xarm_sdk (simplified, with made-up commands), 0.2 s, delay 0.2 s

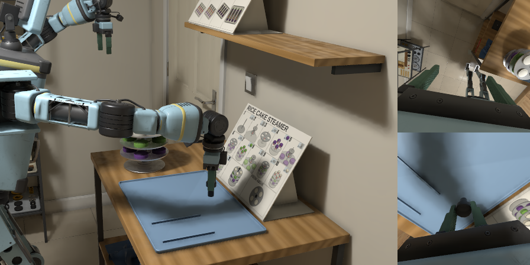R 556 -526 83, 0 0 -100, 61 80 0, 32. L 481 310 404, 0 0 -100, 0 -100 0, 110. Base. Camera -163 -1718 725, 46 83 -32, 88 -48 2
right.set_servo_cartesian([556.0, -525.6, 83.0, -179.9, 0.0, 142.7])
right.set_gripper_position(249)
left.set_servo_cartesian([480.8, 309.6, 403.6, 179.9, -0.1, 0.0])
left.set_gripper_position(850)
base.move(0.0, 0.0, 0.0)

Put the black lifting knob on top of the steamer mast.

right.set_servo_cartesian([555.6, -525.5, 94.4, -179.7, -0.1, 142.7])
right.set_gripper_position(203)
left.set_servo_cartesian([480.9, 309.5, 403.4, 179.9, -0.1, 0.0])
base.move(0.0, -0.1, 0.0)
